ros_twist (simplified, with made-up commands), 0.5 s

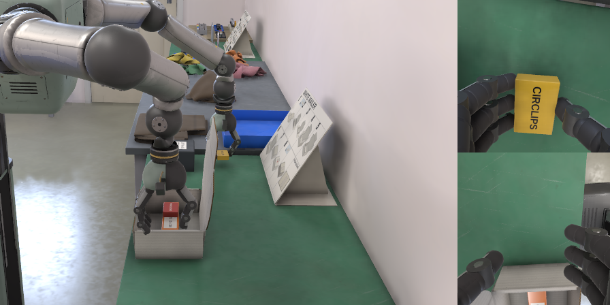R 357 -250 168, 1 -1 -100, -100 -1 -1, 61, tips 0 -40 144, 23 38 146, 0 39 147, -23 38 146. L 531 518 47, 0 1 -100, 100 4 0, 34, tips 0 28 144, 23 -24 146, 0 -24 146, -23 -24 146. Base. Camera 392 -1400 758, 8 93 -35, 100 -7 4

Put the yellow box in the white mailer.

right_twist: {linear: {x: 0.000, y: 0.000, z: 0.000}, angular: {x: 0.00, y: 0.00, z: 0.00}}
right_gripper: {position: 0.061}
right_thumb: {thumb_x: 0.000, thumb_y: 0.000, thumb_z: 0.000}
right_index: {index_x: 0.000, index_y: 0.000, index_z: 0.000}
right_middle: {middle_x: 0.000, middle_y: 0.000, middle_z: 0.000}
right_ring: {ring_x: 0.000, ring_y: 0.000, ring_z: 0.000}
left_twist: {linear: {x: -0.043, y: -0.069, z: 0.132}, angular: {x: 0.00, y: 0.00, z: 0.00}}
left_gripper: {position: 0.020}
left_thumb: {thumb_x: 0.000, thumb_y: 0.000, thumb_z: 0.000}
left_index: {index_x: 0.000, index_y: 0.000, index_z: 0.000}
left_middle: {middle_x: 0.000, middle_y: 0.000, middle_z: 0.000}
left_ring: {ring_x: 0.000, ring_y: 0.000, ring_z: 0.000}
cmd_vel: {linear: {x: 0.000, y: 0.000}, angular: {z: 0.000}}
